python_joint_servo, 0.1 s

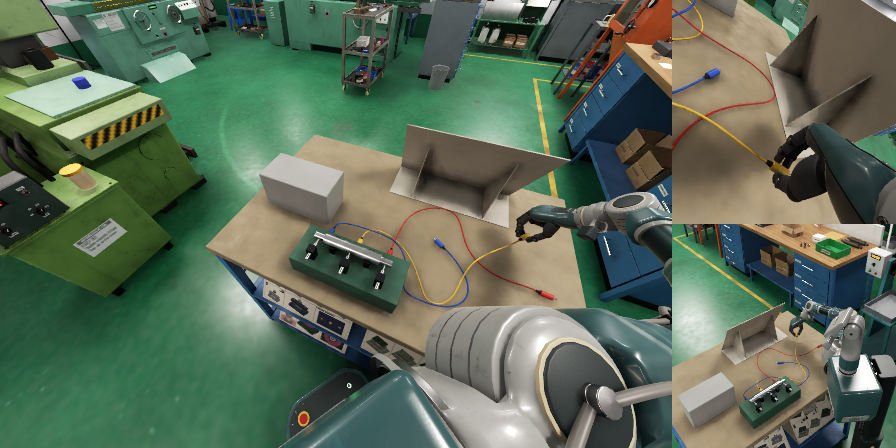R joints 109 120 -120 59 123 -57 -71, 166 -735 57, -2 0 -100, 100 -4 -2, 10, tips 15 34 124, 24 58 125, 6 59 125, -10 42 56, -22 42 51. Torso joints 753. Base. Head -30 52. Camera 115 -45 618, 53 -30 -79, -50 -87 0
arm.servo_j([1.906, 2.089, -2.086, 1.031, 2.154, -0.999, -1.232])
arm.gripper.move(0.010)
arm.move_thumb(0.015, 0.034, 0.124)
arm.move_index(0.024, 0.058, 0.125)
arm.move_middle(0.006, 0.059, 0.125)
arm.move_ring(-0.010, 0.042, 0.056)
arm.move_little(-0.022, 0.042, 0.051)
torso.move(0.753)
base.move(0.000, 0.000, 0.000)
head.move(-0.522, 0.908)

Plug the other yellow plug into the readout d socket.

arm.servo_j([1.812, 2.175, -1.978, 1.207, 2.122, -1.005, -1.184])
arm.gripper.move(0.000)
arm.move_thumb(0.016, 0.049, 0.119)
arm.move_index(0.022, 0.051, 0.122)
arm.move_middle(0.006, 0.052, 0.122)
arm.move_ring(-0.011, 0.042, 0.056)
head.move(-0.520, 0.908)
